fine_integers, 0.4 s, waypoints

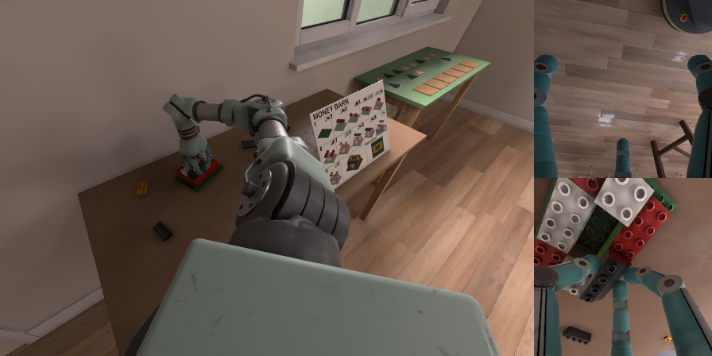R 401 -595 824, -8 3 -100, -97 22 8, 24, tips 0 -36 146, 6 6 146, -14 4 147. L 51 607 1086, 0 0 -100, 0 -100 0, 142, tips 0 82 147, 71 -41 147, -71 -41 147. Base. Head -78 47. Camera 41 -78 1403, 14 -66 -73, -98 -21 0
40074,-59526,82409,19309,-24201,-1099,2383,0,-3639,14644,594,616,14570,-1429,385,14724,5070,60662,108571,31415,-29,-29,14210,0,8201,14657,7110,-4103,14653,-7108,-4104,14653,0,0,0,-13572,8242

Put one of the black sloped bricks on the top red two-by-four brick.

40102,-59538,82446,19301,-24216,-1070,4668,0,-5041,14639,1687,1109,14542,-2111,992,14691,5109,60646,108570,31419,-28,-35,14210,0,8202,14656,7111,-4104,14652,-7110,-4105,14652,3,3,-4,-13569,8242
